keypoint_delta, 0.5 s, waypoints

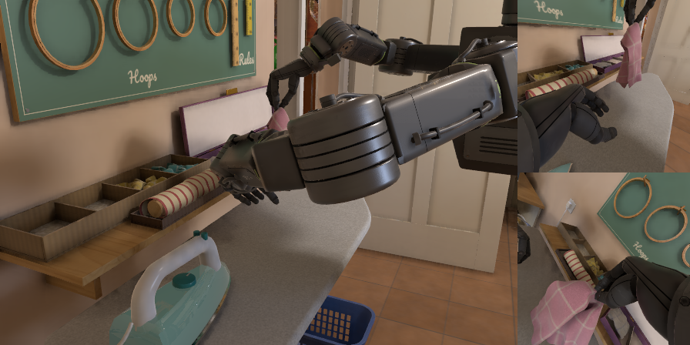R 44 168 1039, -21 98 0, -98 -21 -1, 0, tips 12 33 104, 19 42 105, 3 41 105, -11 38 102, -24 40 92. L 18 316 840, 54 74 39, 53 6 -85, 28, tips 13 -19 105, 18 -60 105, 3 -60 105, -11 -61 102, -24 -62 92. Base. Camera 1366, 0 30 95, 100 0 0

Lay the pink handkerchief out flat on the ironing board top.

R489462510496499500488496499t502515494i498491496m501496498r500500500l500500500 L500492500506491508510492500t500500500i500500500m500499500r500500500l500499500
